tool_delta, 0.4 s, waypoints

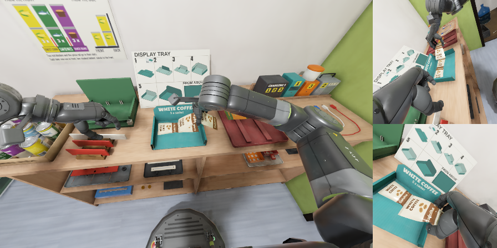R 48 370 368, 1 100 2, -8 -2 100, 42, tips 15 18 124, 21 75 126, 4 74 125, -13 70 122, -28 71 109. L -259 330 261, 13 99 9, -81 15 -57, 29, tips 15 -16 124, 15 -77 125, 7 -44 74, -10 -41 66, -22 -39 60. Base. Head -5 44. Camera 496, 1 74 67, 100 -1 0

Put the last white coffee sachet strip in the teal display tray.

R552495500502502493499t500501500i500500500m500501500r500500500l500500500 L500500500500500501501t500500500i500500500m500500500r500499500l500500500 B500500500
